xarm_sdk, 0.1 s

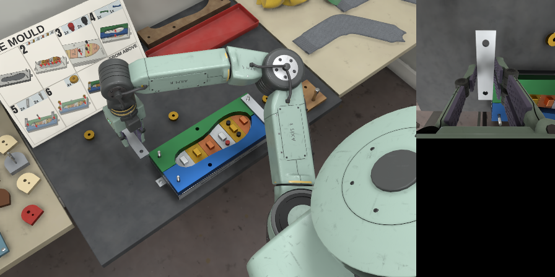R 687 139 106, 2 0 -100, 0 -100 0, 28. Base. Camera 143 312 1038, 39 -31 -87, -60 -80 2
arm.set_servo_cartesian([686.5, 138.6, 106.0, -179.8, -0.9, 0.2])
arm.set_gripper_position(195)
base.move(0.0, 0.0, 0.0)

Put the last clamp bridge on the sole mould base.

arm.set_servo_cartesian([628.0, 118.1, 121.6, -179.9, -0.2, 0.2])
arm.set_gripper_position(105)
base.move(0.0, -0.2, 0.0)
